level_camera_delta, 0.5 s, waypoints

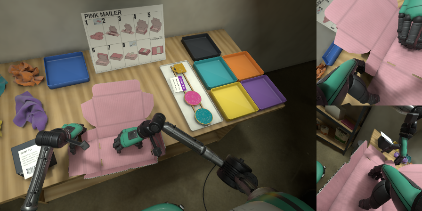R -19 837 288, -1 100 0, -98 -1 -22, 75, tips 15 1 124, 21 91 125, 4 90 125, -12 91 122, -28 93 108. L -234 825 302, -3 99 -15, -19 -15 -97, 78, tips 15 0 124, 21 -94 125, 4 -93 125, -13 -94 121, -28 -95 107. Base. Camera 1654, 11 84 53, 99 -13 0

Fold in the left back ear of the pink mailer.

R502509499499500500497t499504500i500500500m501501501r500500500l500500501 L509496470501504500499t500499500i500500500m500500500r500500500 B500500500
